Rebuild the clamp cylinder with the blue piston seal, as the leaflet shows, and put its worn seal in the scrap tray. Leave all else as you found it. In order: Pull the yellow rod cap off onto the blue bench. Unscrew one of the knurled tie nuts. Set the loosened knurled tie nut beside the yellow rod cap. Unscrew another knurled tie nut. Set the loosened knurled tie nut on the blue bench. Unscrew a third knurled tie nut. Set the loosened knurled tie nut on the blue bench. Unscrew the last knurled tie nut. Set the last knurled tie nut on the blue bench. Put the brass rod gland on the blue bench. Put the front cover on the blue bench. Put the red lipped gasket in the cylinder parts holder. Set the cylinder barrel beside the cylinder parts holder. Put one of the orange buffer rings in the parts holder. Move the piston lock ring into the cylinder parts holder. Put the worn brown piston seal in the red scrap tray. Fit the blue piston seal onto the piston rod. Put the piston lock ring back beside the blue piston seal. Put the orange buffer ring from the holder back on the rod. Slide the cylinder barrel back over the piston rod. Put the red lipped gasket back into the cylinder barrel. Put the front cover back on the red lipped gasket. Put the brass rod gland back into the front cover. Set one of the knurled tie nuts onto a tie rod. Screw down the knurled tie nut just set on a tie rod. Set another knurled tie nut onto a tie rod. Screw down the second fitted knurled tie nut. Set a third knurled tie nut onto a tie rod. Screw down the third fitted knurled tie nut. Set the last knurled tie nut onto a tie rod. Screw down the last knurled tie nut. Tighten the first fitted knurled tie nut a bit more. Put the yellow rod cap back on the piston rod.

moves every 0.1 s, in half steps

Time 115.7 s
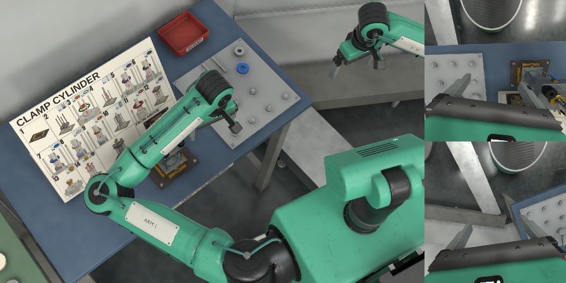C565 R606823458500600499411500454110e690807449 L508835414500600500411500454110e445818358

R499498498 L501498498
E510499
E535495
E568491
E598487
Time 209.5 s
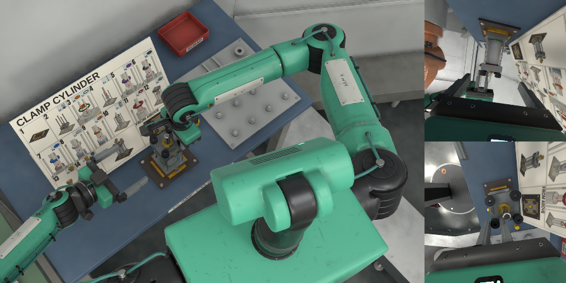C565 R487827399499600500432500574032e574767436 L456827385573520565433501574110e380776273

hold
R503496499500522500500
R503496499500560500500
R503498499500588500500
R503500499499606502500
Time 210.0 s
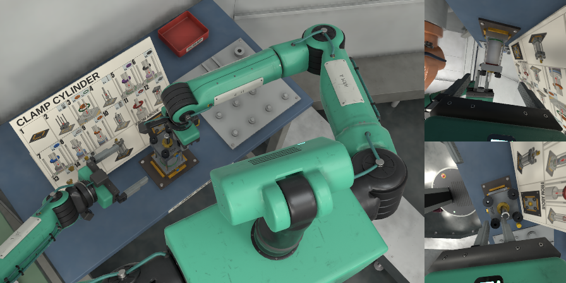C565 R487826400499600500454500589027e574768435 L456827385573520565433501574110e380776273

R503500499499614502500
R504498499500614500500e502522494
R503498499500614500500
R503498499500614500500
R503498499500610500500
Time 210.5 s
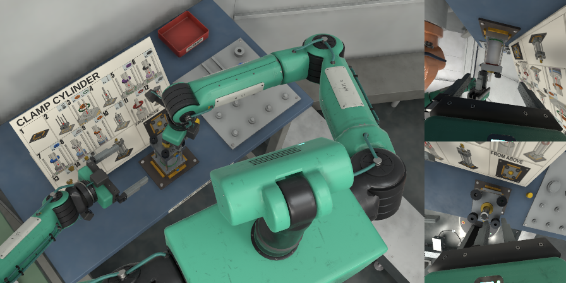C565 R488826400499600501553500585027e575775433 L456827385573520565433501574110e380776273

R504498499500602500500
R503500499500568500500
hold
R502498501500504500500
R502498501500500500486
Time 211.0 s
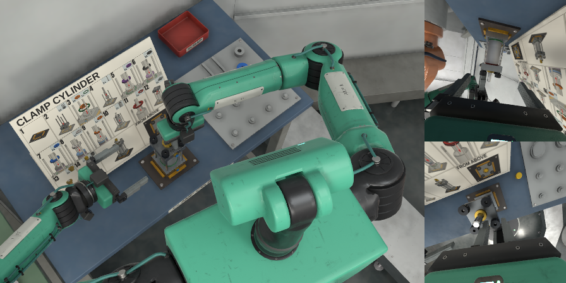C565 R488827400499600501587500549027e575780432 L456827385573520565433501574110e380776273

hold
hold
hold
R503498499500496500500
R503498499500472500492
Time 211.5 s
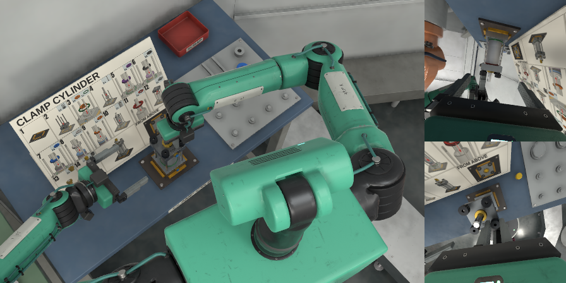C565 R488827400499600501586500551020e575779432 L456827385573520565433501574110e380776273

R504498499500442500500
R503498499500412500500
R503498499502396501500
R504498499502388501500
R504498499500386500500
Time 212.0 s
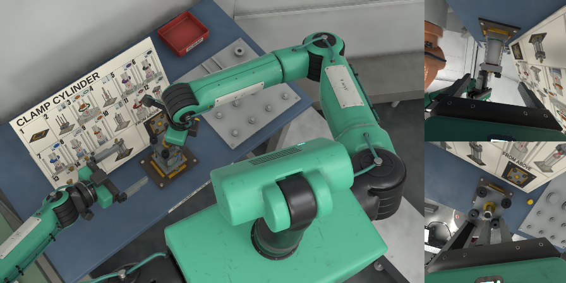C565 R487826400499600500517500599020e574773434 L456827385573520565433501574110e380776273

R504498499500386500500
R504498499502386501500
R504498499502388501500
R504498499502396501500
R504496499502432501500
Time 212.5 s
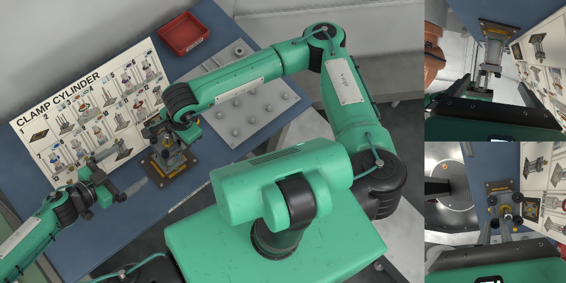C565 R487826399498600499428499569020e574766436 L456827385573520565433501574110e380776273

R504492499
R503492499500496500500
hold
hold
R503498499
R503498499500500500500
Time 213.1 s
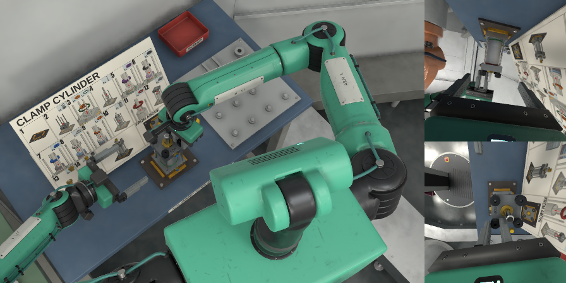C565 R487826399499600499424499565020e574766436 L456827385573520565433501574110e380776273

hold
hold
R503498499500500500515
R503498499500500500507
hold
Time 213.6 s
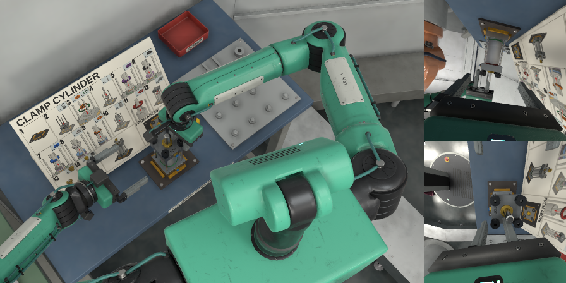C565 R487826399499600499424500565027e573766436 L456827385573520565433501574110e380776273

hold
hold
R504498499500508500500
R504498499502522501500
R503498499500544500500
